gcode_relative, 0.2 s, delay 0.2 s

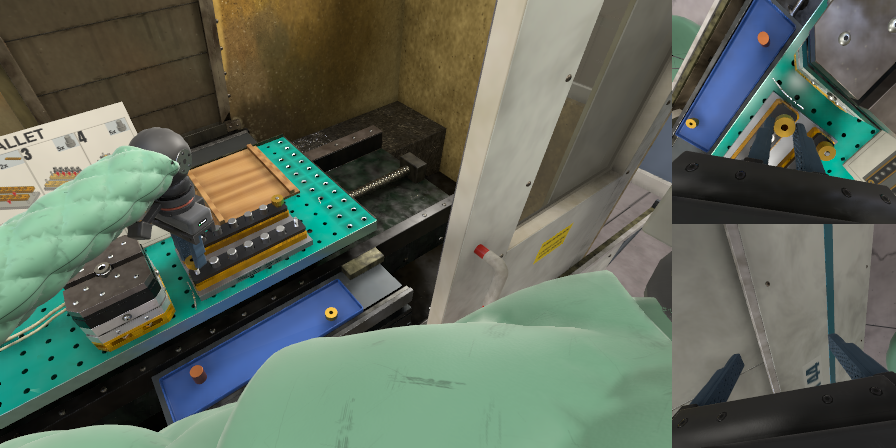R 240 -275 725, 81 8 -58, -57 -10 -81, 110. L 692 386 1031, -4 7 -100, 86 50 0, 26. Base. Camera 135 370 1568, 64 -32 -70, -49 -87 -4

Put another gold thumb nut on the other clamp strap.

T1 G91 G1 X-0.1 Y0.3 Z0.1
T2 G91 G1 X0.8 Y0.1 Z-3.2 A-1.4 B-0.5 C-2.0 S0.2
